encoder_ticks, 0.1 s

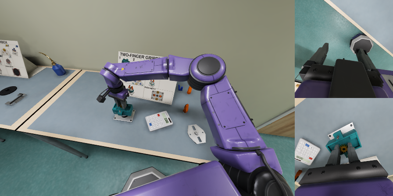R joints 117 8 68 82 92 93 -103, 496 31 907, 0 1 -100, 63 77 0, 26. L joints 171 78 39 95 -3 -160 84, 399 481 1074, 0 0 -100, 0 -100 0, 94. Torso joints 634. Base. Head -15 48. Camera 126 -20 1348, 65 -17 -74, -26 -97 0
3378,2137,2820,2976,3098,3104,872,26,3988,2932,2488,3130,2008,232,3008,94,634,0,0,2048,1877,2595

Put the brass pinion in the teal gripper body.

3376,2138,2820,2978,3096,3101,875,0,3988,2932,2488,3130,2008,232,3008,94,634,0,0,2048,1878,2595
